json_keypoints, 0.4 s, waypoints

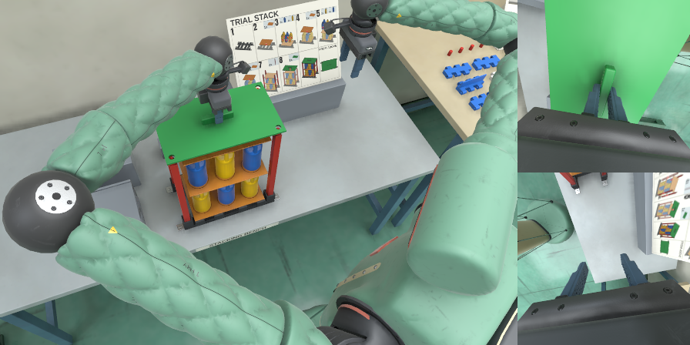R 545 -406 1201, 0 0 -100, 91 -42 0, 60. L 696 -35 1153, 0 0 -100, -91 42 0, 16. Base. Camera 149 414 1997, 34 -40 -85, -71 -70 4
{"right": {"points": [545.4, -405.8, 1321.0, 509.3, -389.0, 1201.0, 581.5, -422.5, 1201.0]}, "left": {"points": [695.5, -34.9, 1273.4, 679.5, -27.4, 1153.4, 711.8, -42.2, 1153.4]}, "base": [0.0, 0.0, 0.000]}

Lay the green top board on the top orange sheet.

{"right": {"points": [546.4, -405.5, 1320.8, 509.8, -389.1, 1200.9, 582.1, -422.1, 1200.7]}, "left": {"points": [696.0, -34.4, 1263.2, 686.7, -30.4, 1143.2, 705.2, -38.9, 1143.2]}, "base": [0.0, 0.0, -0.001]}
